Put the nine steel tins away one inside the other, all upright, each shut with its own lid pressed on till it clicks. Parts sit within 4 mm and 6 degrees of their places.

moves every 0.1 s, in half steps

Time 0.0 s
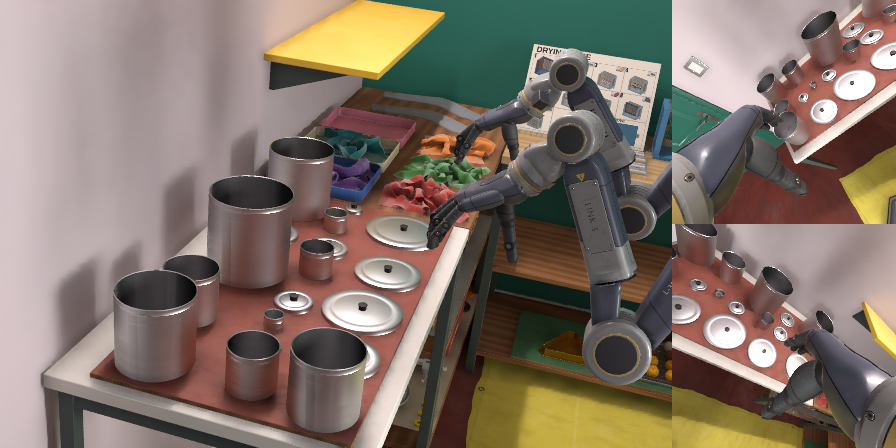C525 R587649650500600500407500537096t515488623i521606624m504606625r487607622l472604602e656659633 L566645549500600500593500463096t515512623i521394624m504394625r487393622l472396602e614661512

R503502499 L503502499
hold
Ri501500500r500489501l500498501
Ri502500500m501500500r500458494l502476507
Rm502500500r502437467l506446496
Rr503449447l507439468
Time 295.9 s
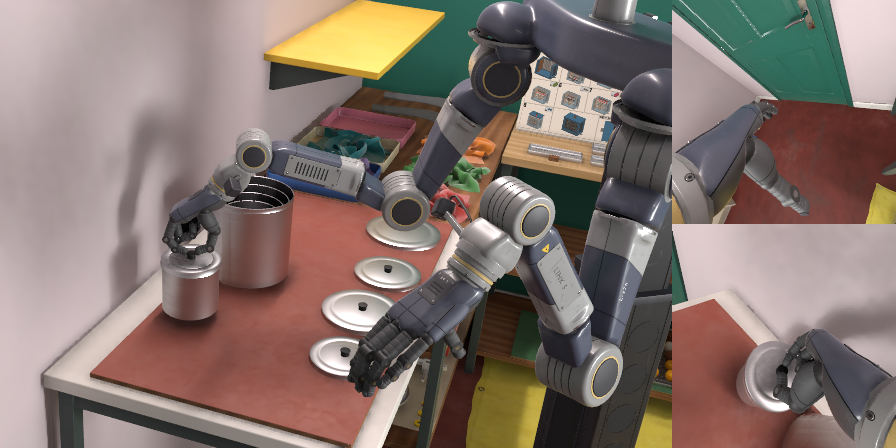C525 R449695617504600494400504499004t517532607i518559609m507545563r490543556l478542551e548664632 L536654476500600500586500550096t515529613i521377613m504377614r487376611l471381591e600666504

hold
hold
hold
hold
hold
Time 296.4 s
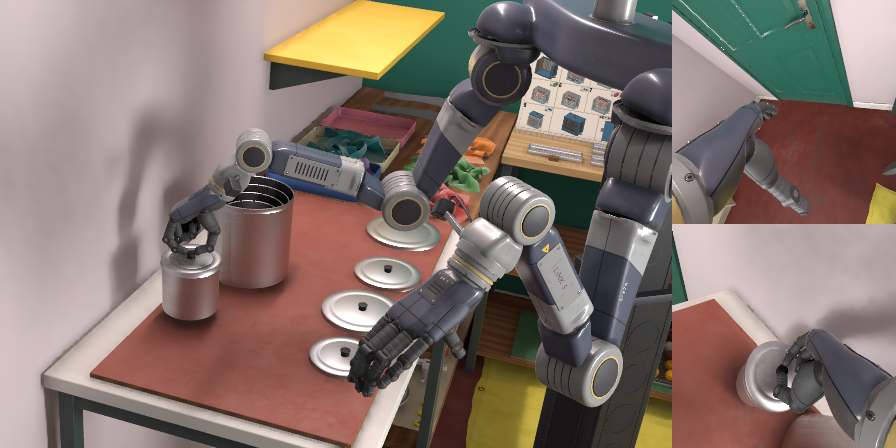C525 R449695617504600494400504499004t517532607i518559609m507545563r490543556l478542551e548664632 L536654476500600500586500550096t515529613i521377613m504377614r487376611l471381591e600666504

hold
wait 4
R504494499
R504490499
R503488499502500501500
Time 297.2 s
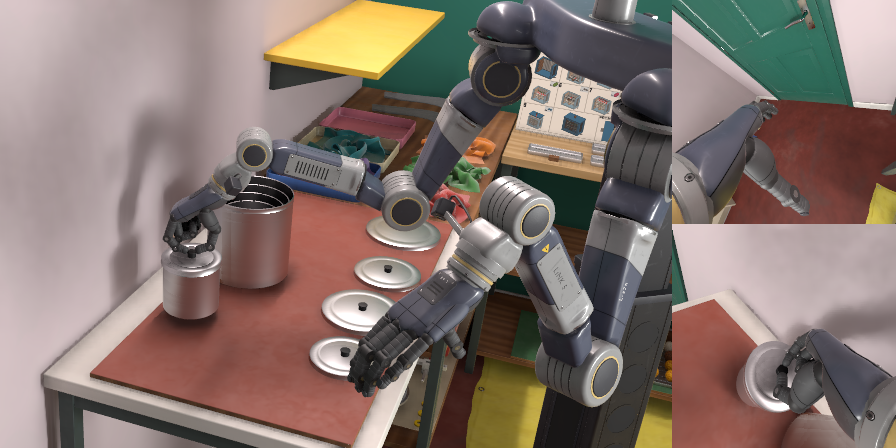C525 R449694617504600494400504499004t517532607i518559609m507545563r490543556l478542551e548664632 L536654476500600500586500550096t515529613i521377613m504377614r487376611l471381591e600666504

R503484499504500501500
R503480497504500501500
R503474497504500499500
R503466499506500500500
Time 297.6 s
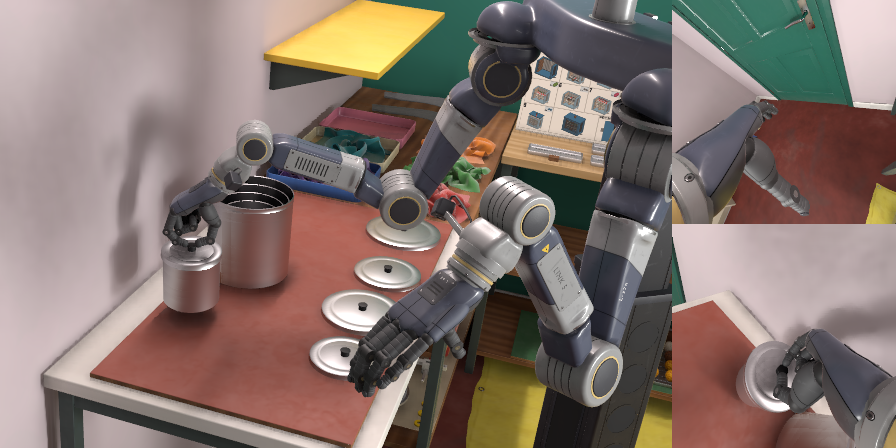C525 R449691617504600497400504499004t517532607i518559609m507545563r490543556l478542551e546663632 L536654476500600500586500550096t515529613i521377613m504377614r487376611l471381591e600666504

R504456499
R506448500504500501500
R506440502
R506436506
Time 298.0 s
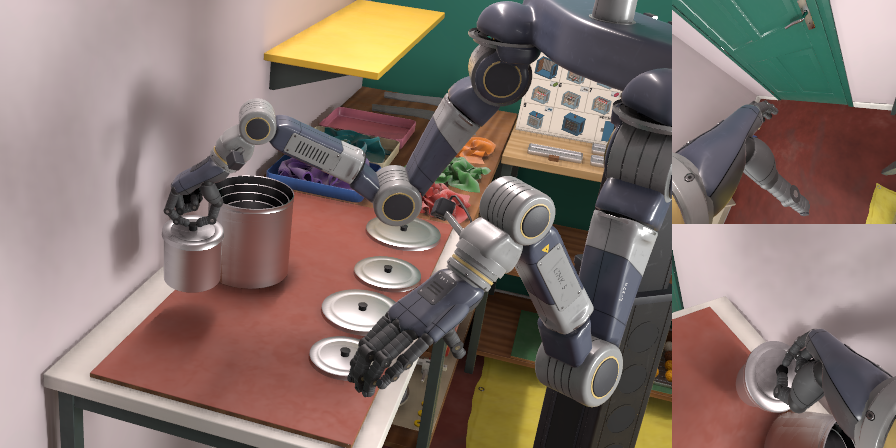C525 R449679618503600500400503499004t517532607i518559609m507545563r490543556l478542551e543661632 L536654476500600500586500550096t515529613i521377613m504377614r487376611l471381591e600666504

R509438510e473482511
R510440512
R512442515
R512442519
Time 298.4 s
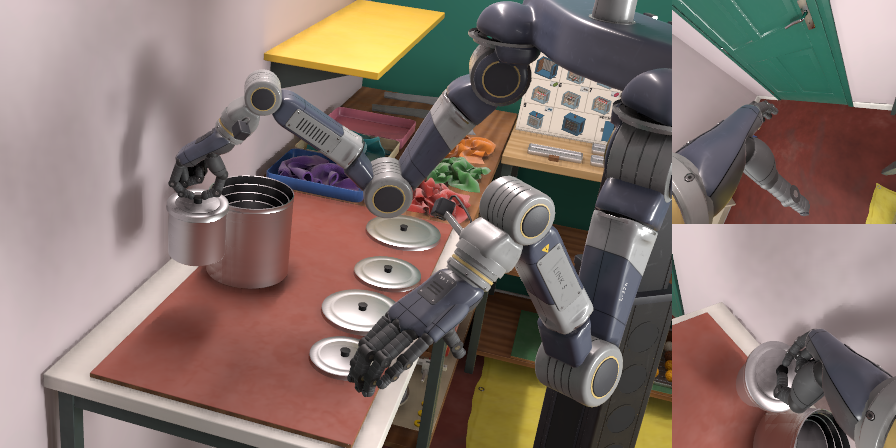C525 R450668621503600500400503499004t517532607i518559609m507545563r490543556l478542551e539659633 L536654476500600500586500550096t515529613i521377613m504377614r487376611l471381591e600666504

R515442524
R517446529
R520450533
R523456538
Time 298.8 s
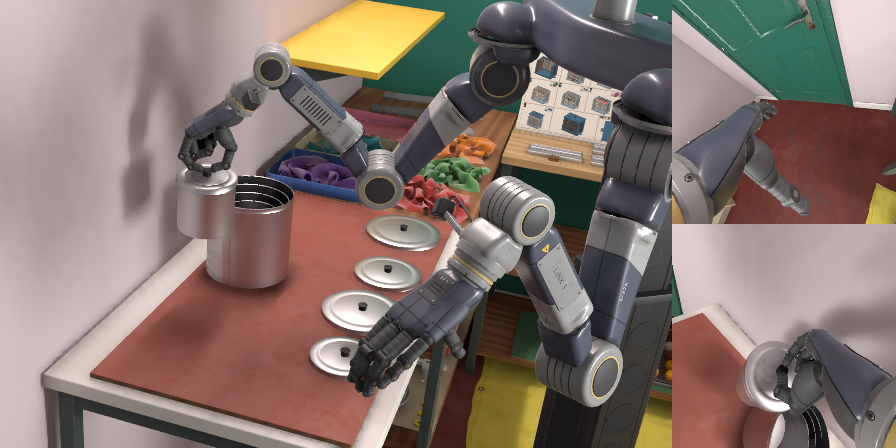C525 R454655628503600500400503499004t517532607i518559609m507545563r490543556l478542551e536656636 L536654476500600500586500550096t515529613i521377613m504377614r487376611l471381591e600666504

R525462543
R526472546
R527480550
R530488551
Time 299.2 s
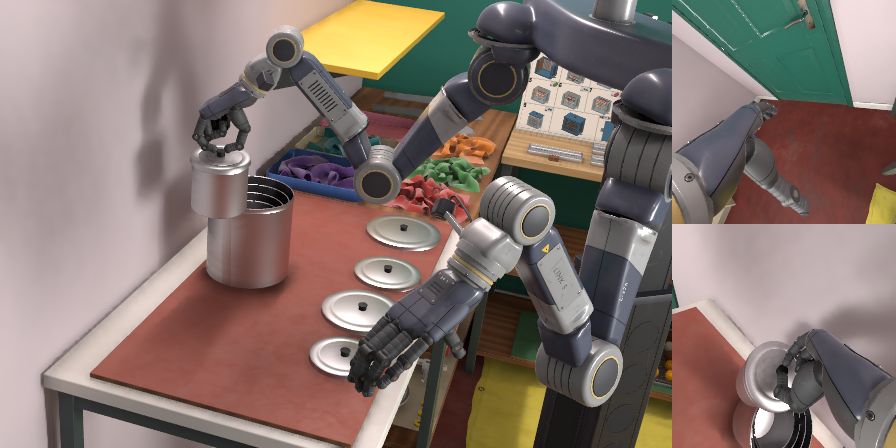C525 R459650639503600500400503499004t517532607i518559609m507545563r490543556l478542551e535655640 L536654476500600500586500550096t515529613i521377613m504377614r487376611l471381591e600666504

R532494552
R530496551
R530496551
R530496551
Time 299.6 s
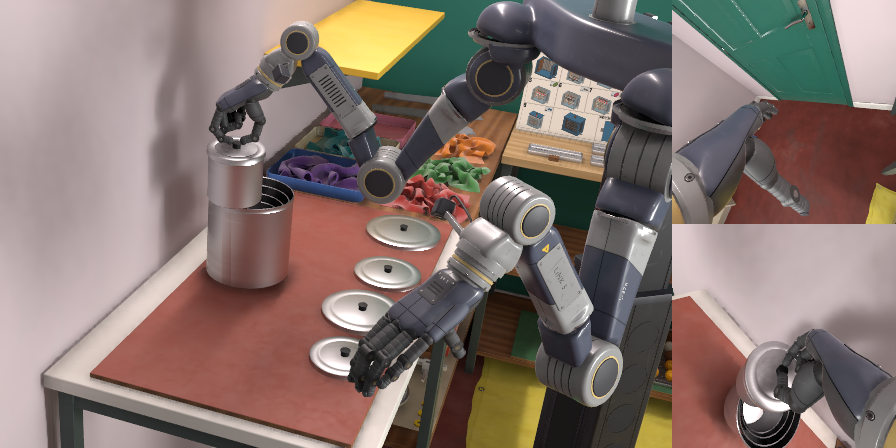C525 R465650651503600500400503499004t517532607i518559609m507545563r490543556l478542551e538656644 L536654476500600500586500550096t515529613i521377613m504377614r487376611l471381591e600666504

R529498551t501515490i503485491
R529504551
R527510548
R522518540
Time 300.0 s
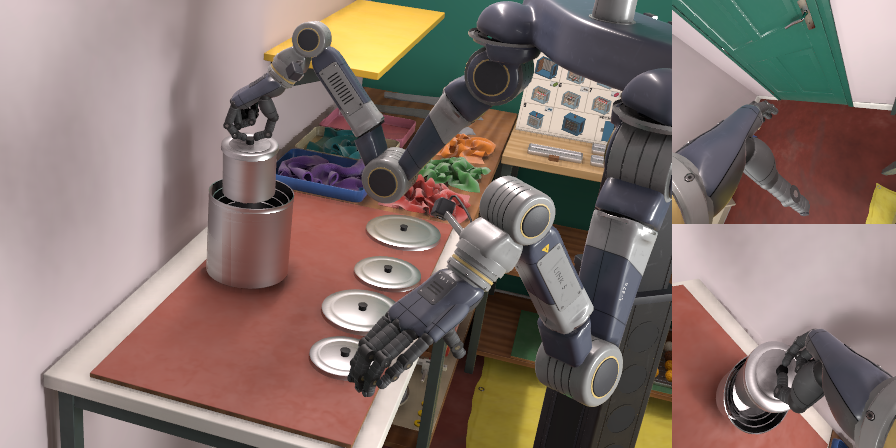C525 R471652662503600500400503499004t517533607i519559609m507545563r490543556l478542551e541657647 L536654476500600500586500550096t515529613i521377613m504377614r487376611l471381591e600666504

R516526531
R511532517
R506532506
R504526501
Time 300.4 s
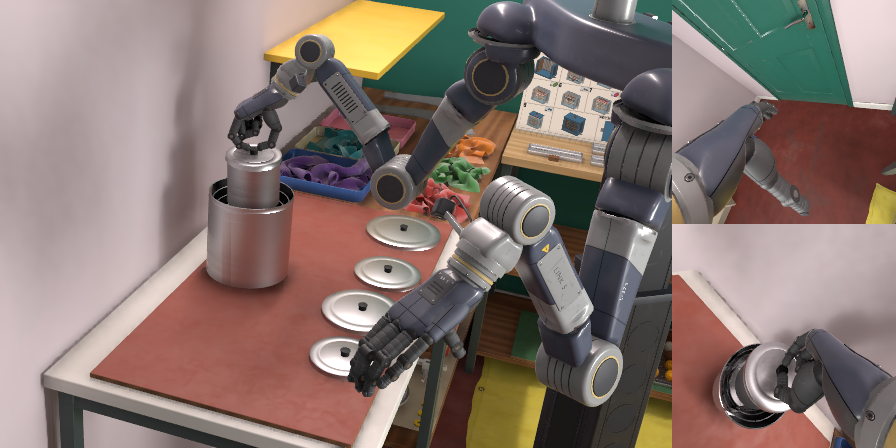C525 R472659665503600500400503499004t516533607i519559609m507545563r490543556l478542551e546660647 L536654476500600500586500550096t515529613i521377613m504377614r487376611l471381591e600666504

R504520499
R504514499
R503508499
hold
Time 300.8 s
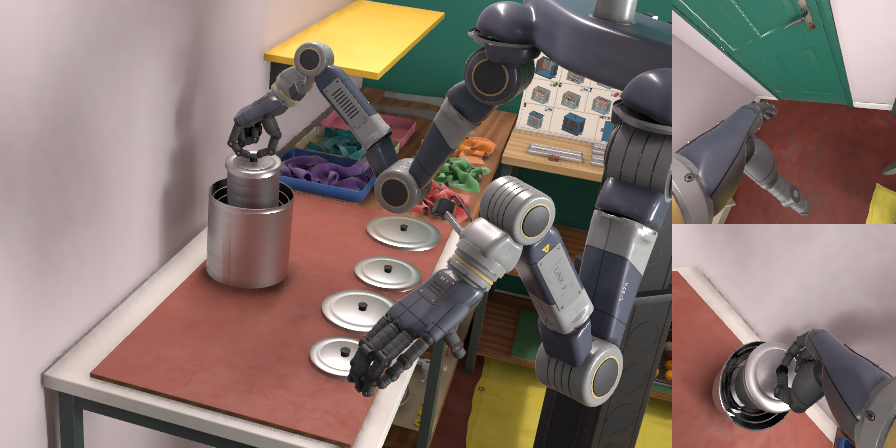C525 R472662666503600500400503499004t516533607i519559609m507545563r490543556l478542551e548662646 L536654476500600500586500550096t515529613i521377613m504377614r487376611l471381591e600666504

hold
hold
hold
Rt502515489
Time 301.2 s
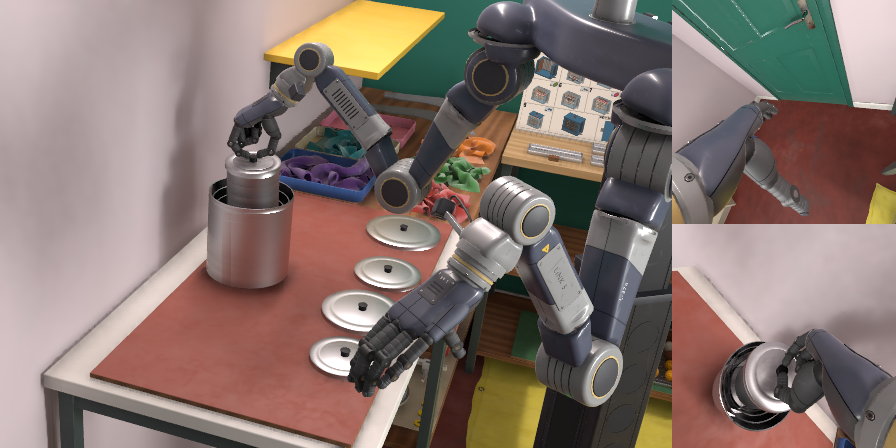C525 R472662666503600500400503499004t516533607i519559609m507545563r490543556l478542551e548662645 L536654476500600500586500550096t515529613i521377613m504377614r487376611l471381591e600666504

hold
hold
hold
hold
hold
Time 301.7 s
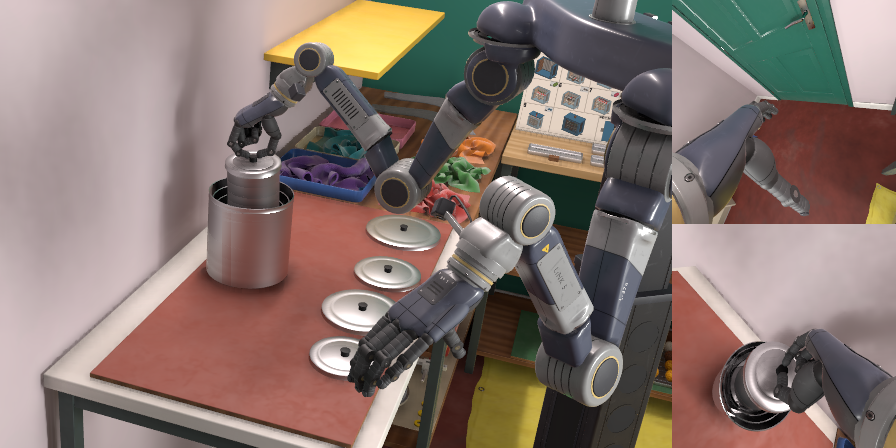C525 R472662666503600500400503499004t517533607i519559609m507545563r490543556l478542551e548662645 L536654476500600500586500550096t515529613i521377613m504377614r487376611l471381591e600666504

hold
R504498499497500501500
R506498502495500502500
R504500506494500504500
R504502506495500507500
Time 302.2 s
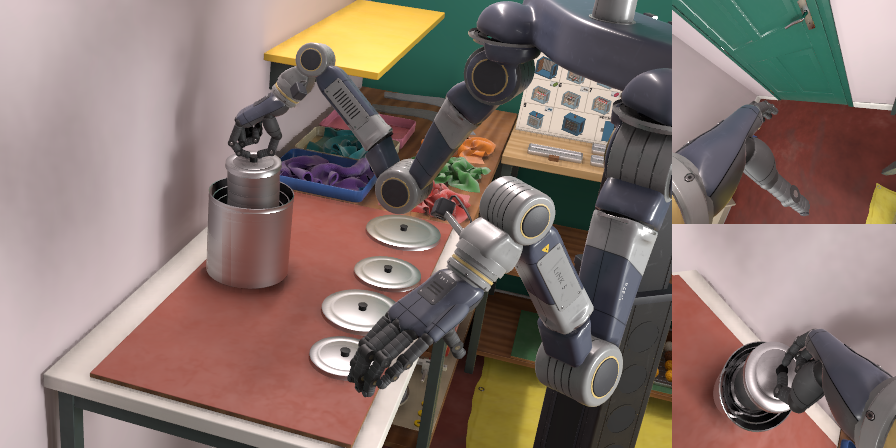C525 R472663666502600497400502499004t517533607i519559609m507545563r490543556l478542551e549662646 L536654476500600500586500550096t515529613i521377613m504377614r487376611l471381591e600666504

R505502504495500507500
R505504504494500504500
R503506503
R502510501499500502500
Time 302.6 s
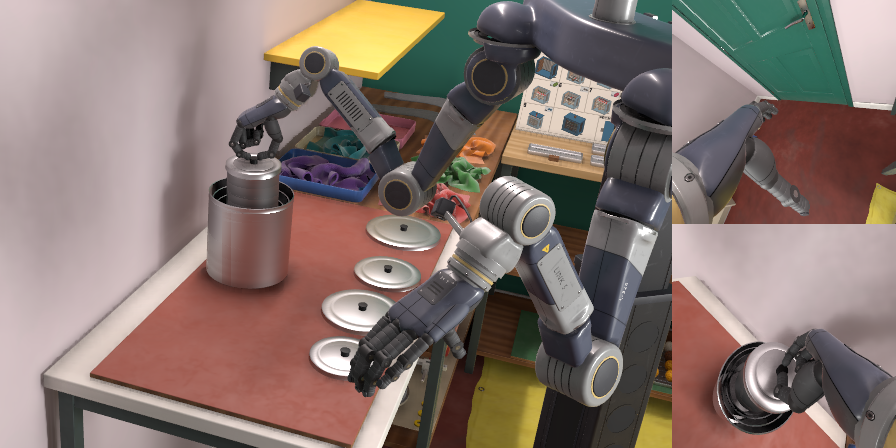C525 R472664667498600493400498499004t517533607i519559609m507545563r490543556l478542551e551663645 L536654476500600500586500550096t515529613i521377613m504377614r487376611l471381591e600666504

R503514497
R505522498
R505526498
R503532497t502515490
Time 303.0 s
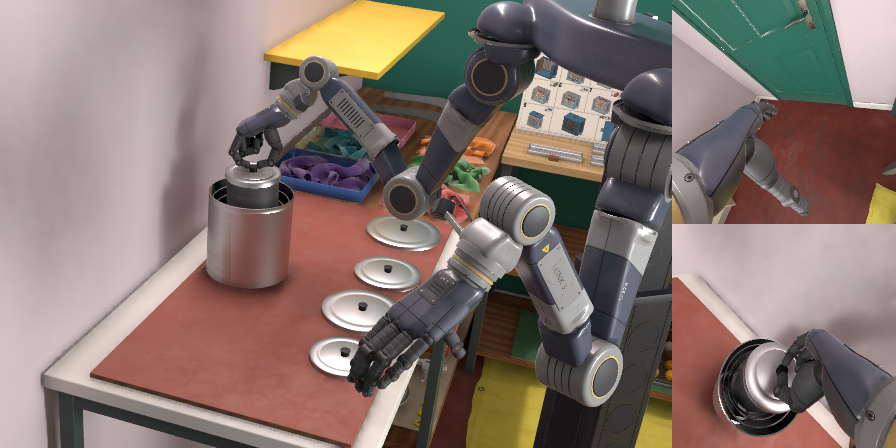C525 R472669667498600493400498499004t517533607i518559609m507545563r490543556l478542551e553665643 L536654476500600500586500550096t515529613i521377613m504377614r487376611l471381591e600666504

R503536499
R503538499
R503536499
R505538498
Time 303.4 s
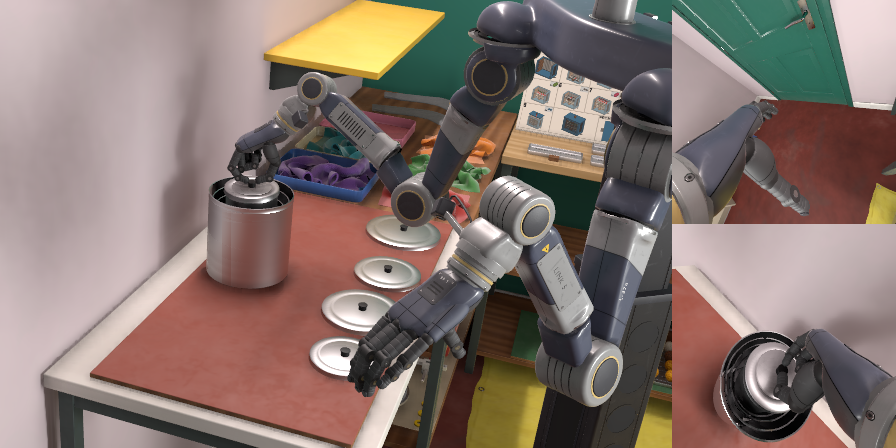C525 R472678667498600493400498499004t517533607i518559609m507545563r490543556l478542551e557667641 L536654476500600500586500550096t515529613i521377613m504377614r487376611l471381591e600666504

R504538499
R504536499
R503534499
R503532499
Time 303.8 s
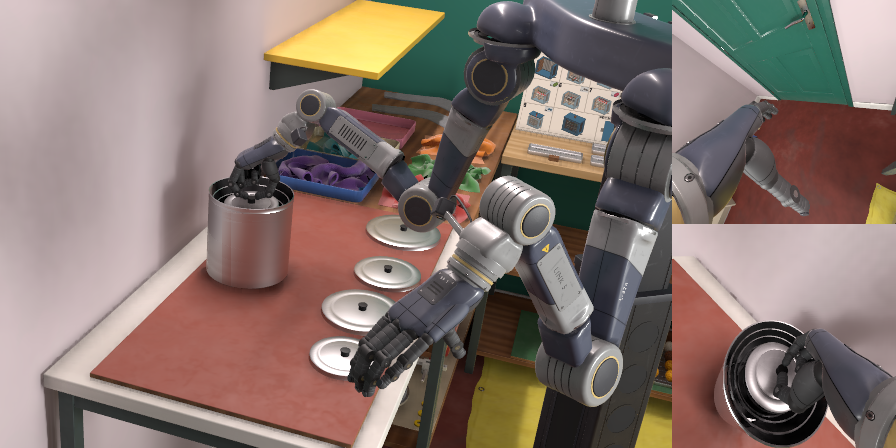C525 R472687667498600493400498499004t517533607i518559609m507545563r490543556l478542551e561668639 L536654476500600500586500550096t515529613i521377613m504377614r487376611l471381591e600666504

R504526499
R504518499
R504514499
R503512497
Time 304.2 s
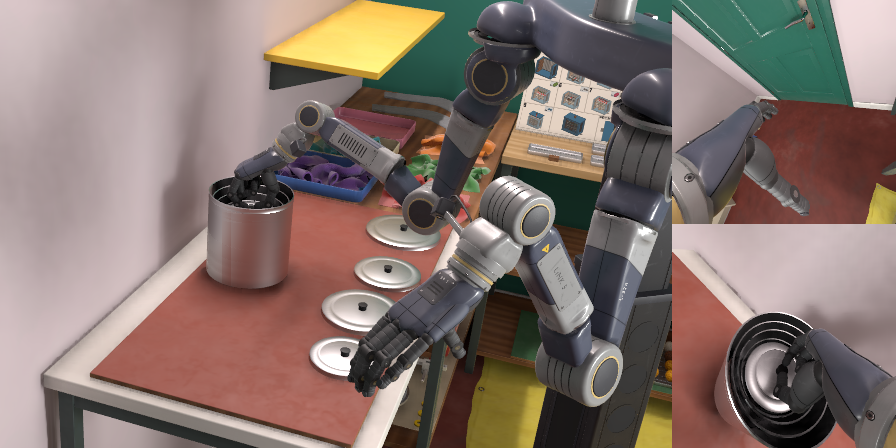C525 R472692668498600493400498499004t517533607i518559609m507545563r490543556l478542551e562669638 L536654476500600500586500550096t515529613i521377613m504377614r487376611l471381591e600666504

R503510497
R503506499
R503504499
R503504499
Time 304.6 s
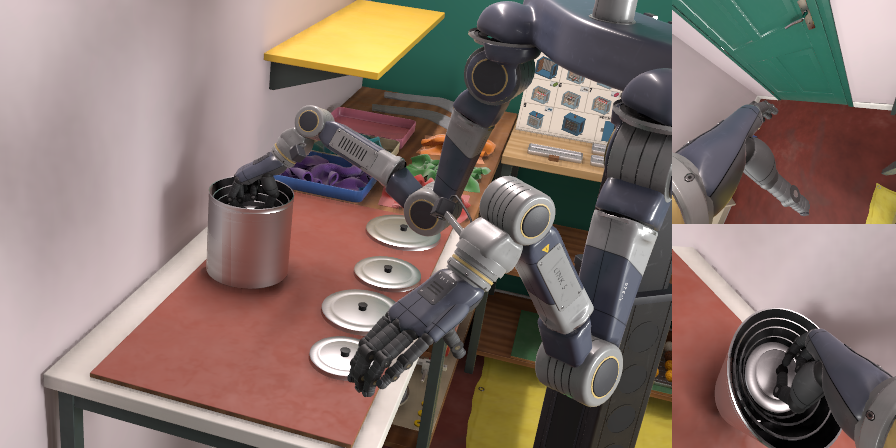C525 R472694667498600493400498499004t517533607i518559609m507545563r490543556l478542551e563669638 L536654476500600500586500550096t515529613i521377613m504377614r487376611l471381591e600666504

hold
hold
R504502499
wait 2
R503500497
Rt501511493i502488492
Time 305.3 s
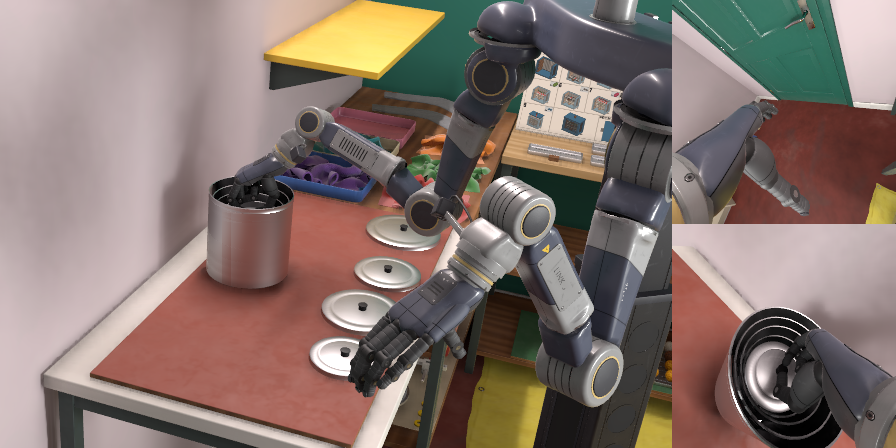C525 R472695667498600493400497499004t518533607i519559609m507545563r490543556l478542551e563669638 L536654476500600500586500550096t515529613i521377613m504377614r487376611l471381591e600666504

Rt501504498i501496498
R503498499t500499500i500501500
Rt500497500i500502500
Rt500496500i500504500
Rt500495501i500505500
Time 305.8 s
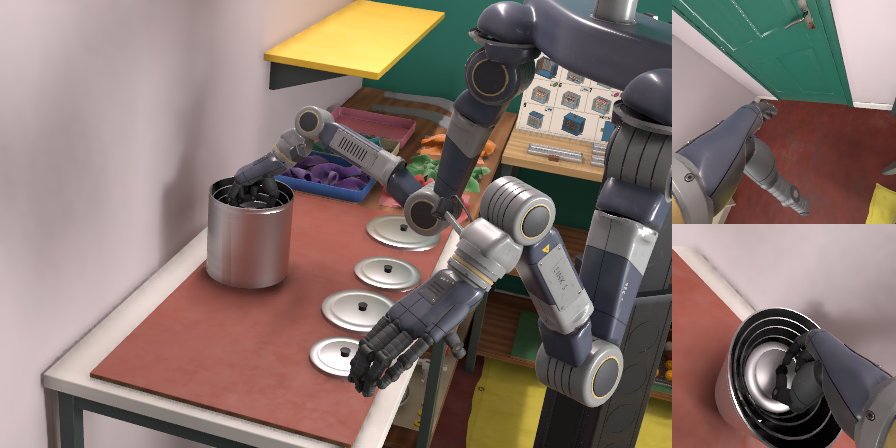C525 R472695667498600493400498499009t518529607i518562609m507545563r490543556l478542551e563669638 L536654476500600500586500550096t515529613i521377613m504377614r487376611l471381591e600666504

R503500499t500494500i499508499m500499505r500498503l501498502
Rt500496500m500498507r500497504l500499503
Ri499503499m500498508r500499505l501498506
Rt499500499m500500506r500499503
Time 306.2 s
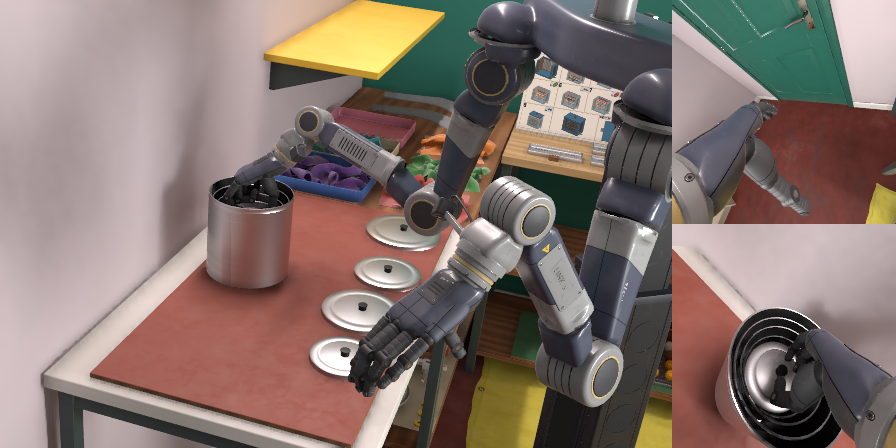C525 R472695667498600493400498499016t518525607i517569608m507542570r490541561l478539556e563669638 L536654476500600500586500550096t515529613i521377613m504377614r487376611l471381591e600666504

Rm500501504r500500502l500500503
R503498499503500499500m500501503r500500502l500500502
R503494497504500499500t499496500i499504500r500500502
R503486497507500498500t500496500r500500502
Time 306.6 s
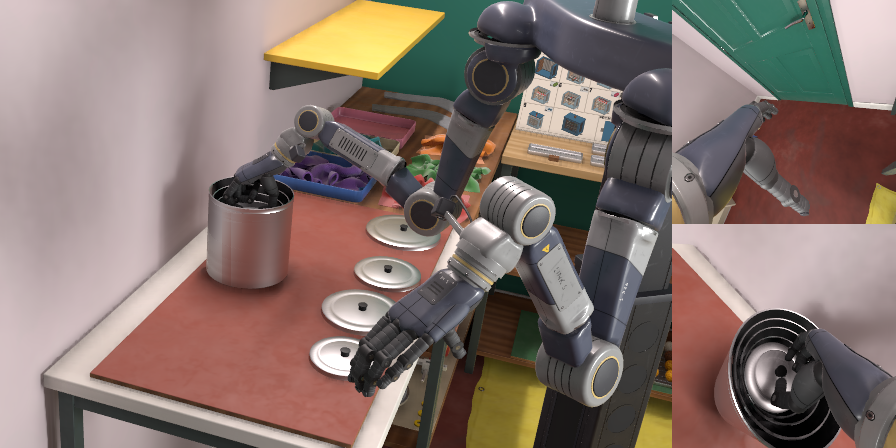C525 R472694667498600496400498499019t516523606i517570608m507543574r490541563l478539558e563669638 L536654476500600500586500550096t515529613i521377613m504377614r487376611l471381591e600666504

R503484497507500498500r500500502l501500501
R501484498507500498500t499491503i499509502r500500502
R501488498505500498500t500497501i500504500r500500502
R501492498503500499500t499491506i499510508
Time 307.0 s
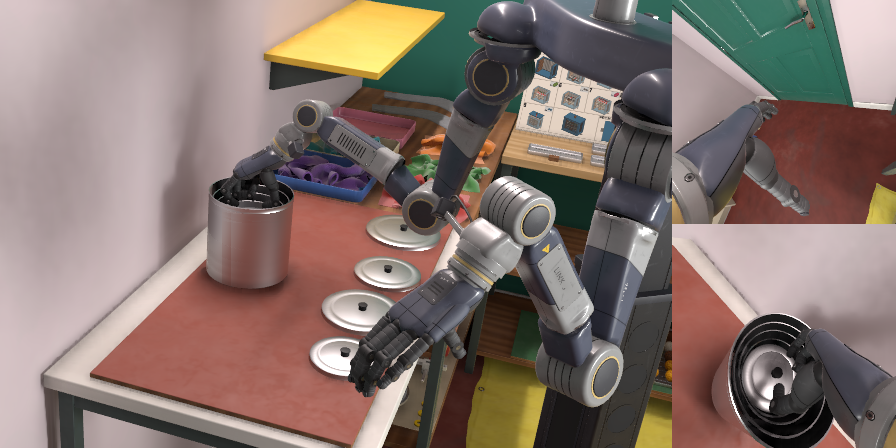C525 R472691667500600500400500499029t516517608i516577609m507543574r490540565l479539559e562669638 L536654476500600500586500550096t515529613i521377613m504377614r487376611l471381591e600666504

Rt499491511i499510512
hold
Rt499496506
hold
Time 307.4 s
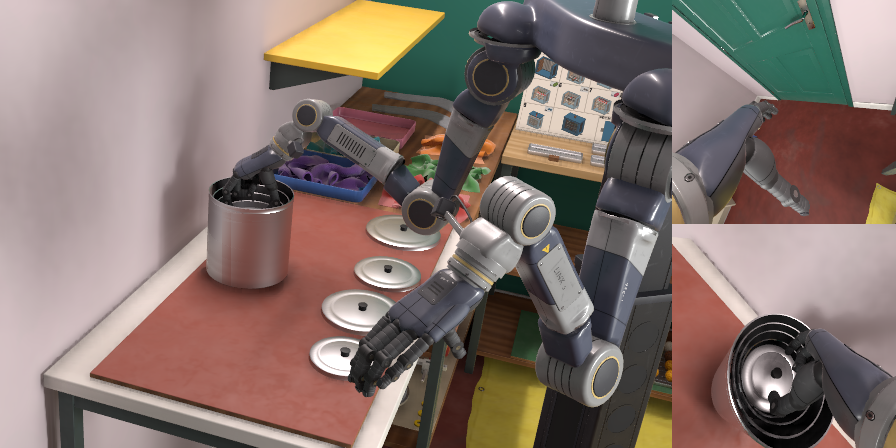C525 R472690667500600500400500499043t515507619i515588621m507543574r490540566l479539559e562669638 L536654476500600500586500550096t515529613i521377613m504377614r487376611l471381591e600666504

Rt500498503i500502503
Rt498494505i500503504
Rt498495504i500504503
Rt500497503i500502502
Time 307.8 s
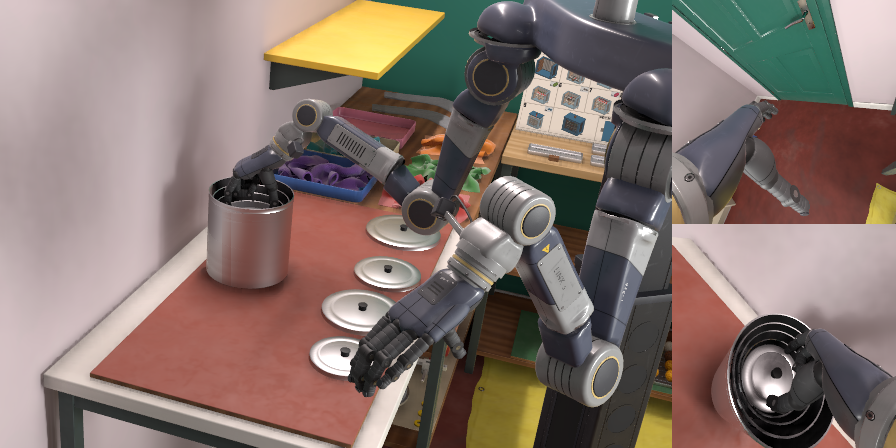C525 R472690667500600500400500499049t513503624i515591625m507543574r490540566l479539559e562669638 L536654476500600500586500550096t515529613i521377613m504377614r487376611l471381591e600666504

Rt502499501
hold
hold
hold
R503502497
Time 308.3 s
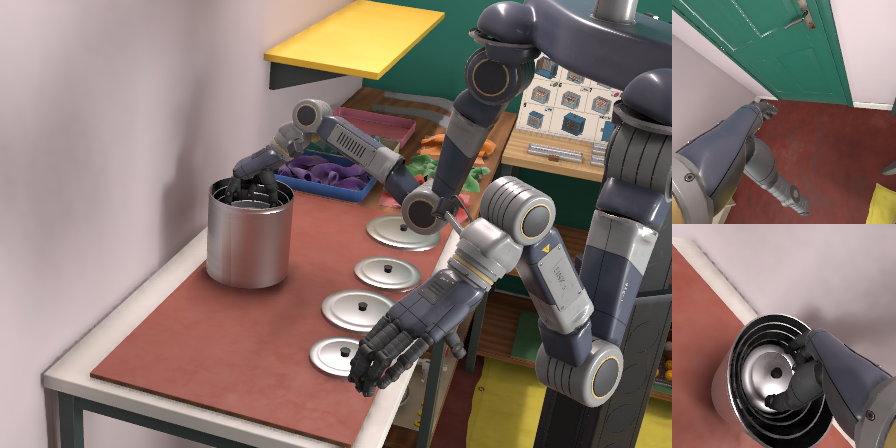C525 R472691667500600500400500499051t515502625i515592626m507543574r490540566l479539559e562669638 L536654476500600500586500550096t515529613i521377613m504377614r487376611l471381591e600666504

R503504497
R501506498
R500506500
R498502499
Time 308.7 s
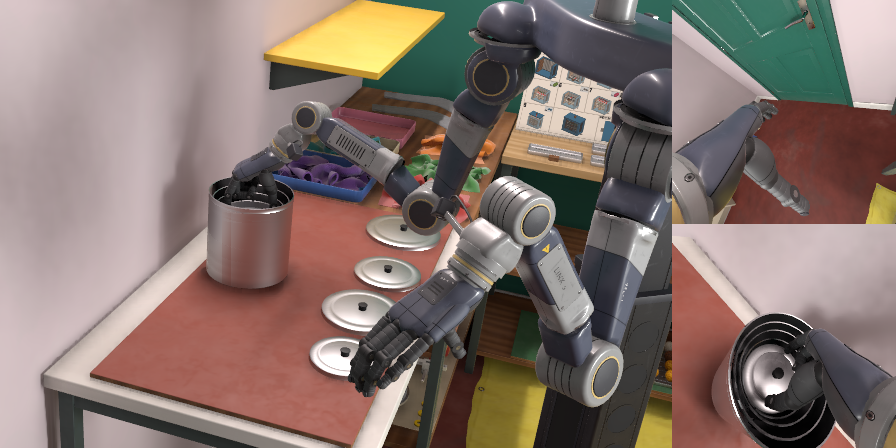C525 R471692667500600500400500499051t515502625i515592626m507543574r490540566l479539559e562669638 L536654476500600500586500550096t515529613i521377613m504377614r487376611l471381591e600666504

R498500499
R498500499
R499500497
R499500497
